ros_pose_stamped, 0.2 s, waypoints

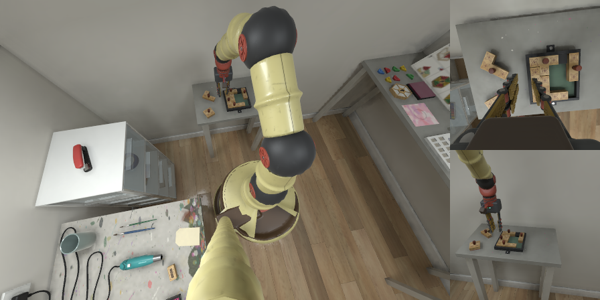R 644 -81 86, 12 -4 -99, -27 -96 0, 33. Camera 30 169 817, 33 -14 -93, -39 -92 0
pose: {position: {x: 0.6435, y: -0.0815, z: 0.0858}, orientation: {x: 0.988, y: -0.138, z: 0.062, w: 0.011}}
gripper: {position: 0.0326}

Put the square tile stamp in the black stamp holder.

pose: {position: {x: 0.6198, y: -0.0325, z: 0.0857}, orientation: {x: 0.991, y: -0.090, z: 0.098, w: 0.009}}
gripper: {position: 0.0327}
